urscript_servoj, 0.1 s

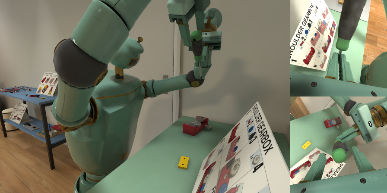R joints 144 30 -67 66 -86 122 43, 502 -96 469, 0 71 -70, 34 66 67, 59. L joints 118 9 -34 78 152 -136 -137, 506 -6 389, -1 -66 -75, -100 0 1, 5. Torso joints 149. Base. Camera 609 -585 399, -47 86 -22, 88 48 -2
servoj([2.5057, 0.5169, -1.1635, 1.1445, -1.5090, 2.1221, 0.7421]) # right
rq_move(117) # right
servoj([2.0680, 0.1515, -0.5978, 1.3621, 2.6507, -2.3790, -2.3911]) # left
rq_move(243) # left
set_torso([0.149])
set_base([0.000, 0.000, 0.0000])

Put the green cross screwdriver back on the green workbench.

servoj([2.5819, 0.5066, -1.2230, 1.0107, -1.5376, 2.2501, 0.6006]) # right
servoj([2.0607, 0.1908, -0.6366, 1.3767, 2.6502, -2.3413, -2.2996]) # left
rq_move(255) # left
set_base([0.000, 0.000, 0.0001])
